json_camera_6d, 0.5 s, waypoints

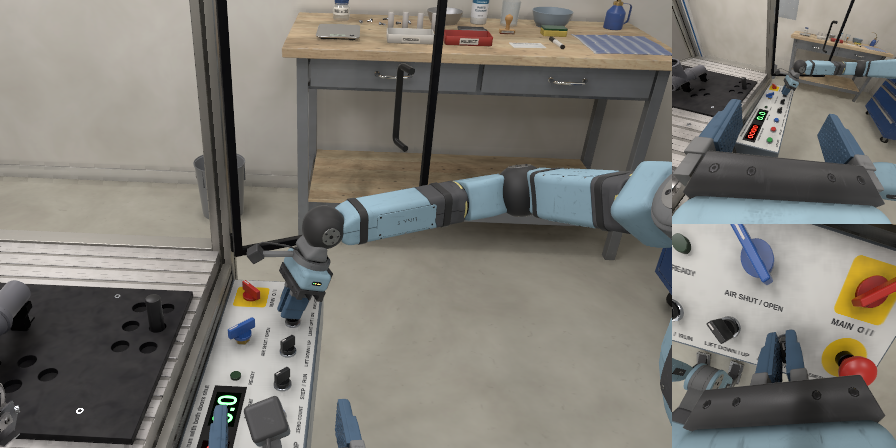R -84 156 1134, -36 87 33, -40 -47 79, 9. L -45 175 529, -14 -44 89, 99 0 15, 94. Camera 1473, 2 -87 -50
{"right": {"position": [-0.084, 0.156, 1.134], "rotation": [-0.843, -0.152, -0.516, -0.399, -0.468, 0.789], "gripper": 0.009}, "left": {"position": [-0.045, 0.175, 0.529], "rotation": [0.060, -0.900, -0.432, 0.989, -0.005, 0.148], "gripper": 0.094}}

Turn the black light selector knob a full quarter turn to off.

{"right": {"position": [-0.083, 0.157, 1.132], "rotation": [-0.684, -0.025, -0.729, -0.665, -0.388, 0.638], "gripper": 0.000}, "left": {"position": [-0.045, 0.175, 0.529], "rotation": [0.060, -0.900, -0.432, 0.989, -0.005, 0.148], "gripper": 0.094}}
